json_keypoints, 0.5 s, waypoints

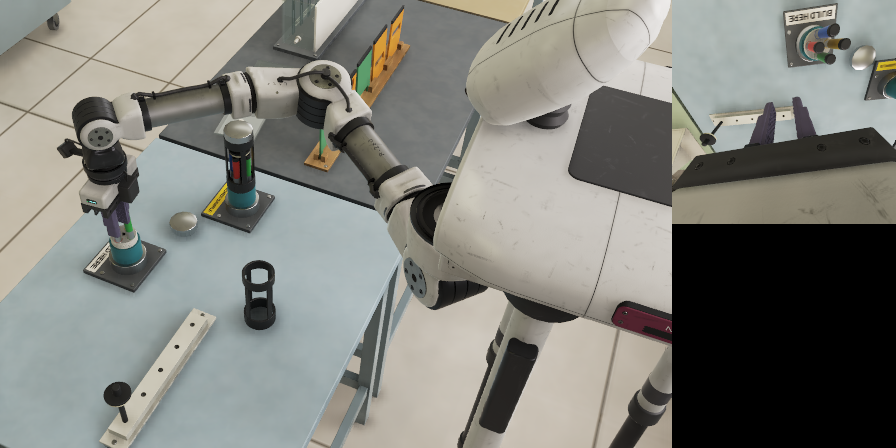R 812 15 216, 1 0 -100, 9 -100 0, 25. Base. Camera 152 759 1205, 23 -66 -72, -93 -37 5
{"arm": {"points": [811.3, 15.0, 335.8, 809.9, 37.0, 215.8, 814.0, -7.6, 215.9]}, "base": [0.0, 0.0, 0.000]}

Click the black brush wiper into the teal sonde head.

{"arm": {"points": [712.8, 192.6, 330.7, 703.9, 215.5, 210.7, 722.5, 169.3, 210.8]}}
